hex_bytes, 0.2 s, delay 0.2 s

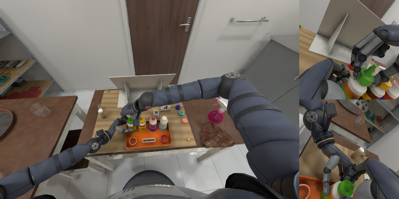R -112 557 307, 1 100 0, -96 1 27, 28, tips 15 23 124, 23 66 125, 6 65 125, -10 42 56, -22 42 51. L -116 613 307, 92 35 19, 20 0 -98, 38, tips 15 -17 124, 21 -71 126, 4 -71 125, -12 -69 122, -28 -88 110. Base. Camera 700, 0 77 64, 100 0 0

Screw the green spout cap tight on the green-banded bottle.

7EC8098027ED7FCD07DDE8058477E07FB7D67EE8077E17EE800800800800800800800800800800800800C17800800800800800800800800800800800800800800800800800800
